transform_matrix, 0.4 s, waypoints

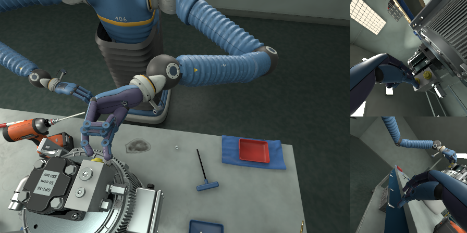R 510 -100 42, 13 60 -79, 17 77 61, 30, tips 15 19 144, 23 64 142, 6 64 142, -11 65 137. L 862 221 473, 100 3 1, -3 99 -10, 7, tips 17 -25 144, 15 -61 142, 6 -34 79, -9 -32 70. Camera 955 380 837, -46 -5 -88, -13 99 1
right matrix: -0.978 0.168 0.127 0.510 0.211 0.771 0.601 -0.100 0.003 0.614 -0.789 0.042; gripper: 0.030; thumb: 0.015 0.019 0.144; index: 0.023 0.064 0.142; middle: 0.006 0.064 0.142; ring: -0.011 0.065 0.137
left matrix: 0.011 -0.028 1.000 0.862 -0.100 0.995 0.029 0.221 -0.995 -0.100 0.008 0.473; gripper: 0.007; thumb: 0.017 -0.025 0.144; index: 0.015 -0.061 0.142; middle: 0.006 -0.034 0.079; ring: -0.009 -0.032 0.070

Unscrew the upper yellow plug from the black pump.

right matrix: -0.977 0.169 0.128 0.510 0.212 0.771 0.600 -0.100 0.003 0.614 -0.789 0.042; middle: 0.006 0.064 0.143; ring: -0.010 0.065 0.137
left matrix: 0.019 -0.028 0.999 0.862 0.499 0.866 0.015 0.223 -0.866 0.499 0.031 0.473; gripper: 0.006; thumb: 0.016 -0.023 0.144; index: 0.015 -0.060 0.142; middle: 0.006 -0.034 0.082; ring: -0.009 -0.032 0.069
